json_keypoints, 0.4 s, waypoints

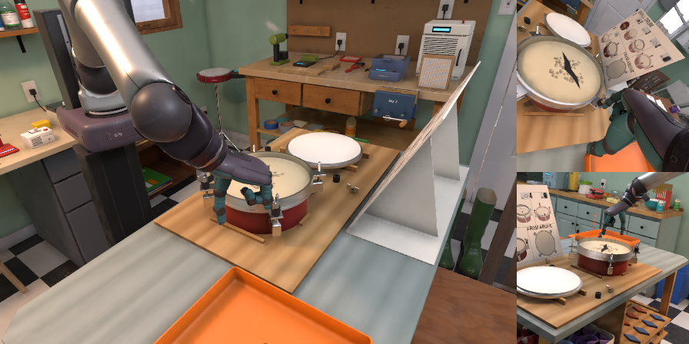R 650 -13 116, 0 0 -100, 32 95 0, 51, tips 15 -1 124, 16 87 126, 6 43 74, -9 40 66, -21 39 59. Base. Camera 1024 -319 469, -64 58 -50, 69 72 -5
{"arm": {"points": [650.2, -12.9, 235.6, 638.6, -46.5, 115.5, 661.4, 21.2, 115.6], "thumb": [15.2, -1.0, 124.3], "index": [15.7, 87.4, 126.2], "middle": [6.5, 43.4, 73.9], "ring": [-9.4, 39.9, 65.9], "little": [-21.5, 39.1, 59.3]}, "base": [0.0, 0.0, 0.000]}

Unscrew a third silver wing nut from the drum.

{"arm": {"points": [663.5, -5.1, 235.8, 651.4, -40.2, 115.8, 675.6, 30.1, 115.8], "thumb": [15.3, -1.4, 124.3], "index": [13.7, 95.6, 124.5], "middle": [6.5, 43.5, 73.2], "ring": [-9.4, 40.0, 65.4], "little": [-21.3, 39.2, 59.4]}, "base": [0.1, 0.1, 0.000]}
